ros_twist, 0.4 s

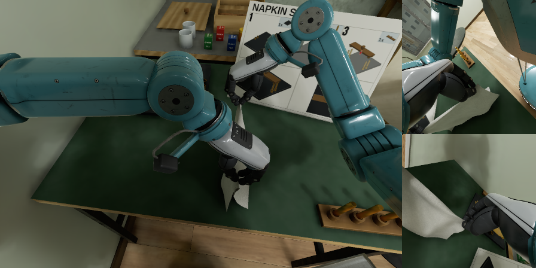R 534 -199 127, 0 1 -100, 33 94 1, 0, tips 17 42 122, 22 55 125, 4 52 124. L 323 -122 127, 0 -1 -100, 36 93 -1, 0, tips 17 -41 122, 21 -55 124, 4 -53 124. Base. Head -12 52. Camera 176 -16 472, 61 -13 -79, -21 -98 0

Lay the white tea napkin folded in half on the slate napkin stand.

right_twist: {linear: {x: 0.069, y: -0.022, z: 0.088}, angular: {x: 0.00, y: -0.12, z: -0.16}}
right_gripper: {position: 0.001}
right_thumb: {thumb_x: 0.000, thumb_y: 0.000, thumb_z: 0.000}
right_index: {index_x: 0.000, index_y: 0.000, index_z: 0.000}
right_middle: {middle_x: 0.000, middle_y: 0.000, middle_z: 0.000}
left_twist: {linear: {x: 0.074, y: -0.010, z: 0.086}, angular: {x: 0.00, y: -0.01, z: -0.08}}
left_gripper: {position: 0.000}
left_thumb: {thumb_x: 0.000, thumb_y: 0.000, thumb_z: 0.000}
left_index: {index_x: 0.000, index_y: 0.000, index_z: 0.000}
left_middle: {middle_x: 0.000, middle_y: 0.000, middle_z: 0.000}
cmd_vel: {linear: {x: 0.000, y: 0.000}, angular: {z: 0.000}}
head: {pan: 0.00, tilt: 0.00}
